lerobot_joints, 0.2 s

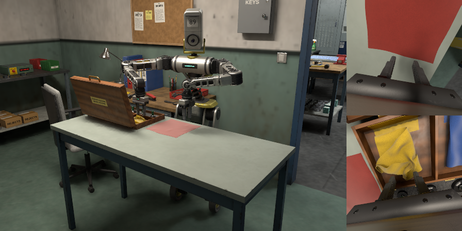R joints 86 53 -102 109 82 -76 67, 412 -222 65, 1 0 -100, -16 -99 0, 46. L joints 86 39 -96 106 84 -82 -32, 422 136 94, 0 0 -100, -99 16 0, 44. Torso joints 459. Base. Camera 2037 950 680, -83 -47 -30, -49 87 -1
{"right_j1.pos": 85.7, "right_j2.pos": 52.7, "right_j3.pos": -102.0, "right_j4.pos": 109.3, "right_j5.pos": 81.9, "right_j6.pos": -76.3, "right_j7.pos": 67.0, "right_grip.pos": 42, "left_j1.pos": 85.6, "left_j2.pos": 38.6, "left_j3.pos": -95.9, "left_j4.pos": 105.6, "left_j5.pos": 84.1, "left_j6.pos": -82.5, "left_j7.pos": -31.7, "left_grip.pos": 40, "t1.pos": 459.0, "forward.pos": 0.0, "left.pos": 0.0, "turn_left.pos": 0.0}

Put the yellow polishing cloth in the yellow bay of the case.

{"right_j1.pos": 89.1, "right_j2.pos": 52.9, "right_j3.pos": -101.6, "right_j4.pos": 109.9, "right_j5.pos": 83.4, "right_j6.pos": -77.7, "right_j7.pos": 67.0, "right_grip.pos": 68, "left_j1.pos": 85.5, "left_j2.pos": 38.6, "left_j3.pos": -95.9, "left_j4.pos": 105.6, "left_j5.pos": 84.1, "left_j6.pos": -82.4, "left_j7.pos": -31.7, "left_grip.pos": 49, "t1.pos": 459.4, "forward.pos": 0.0, "left.pos": 0.0, "turn_left.pos": 0.0}
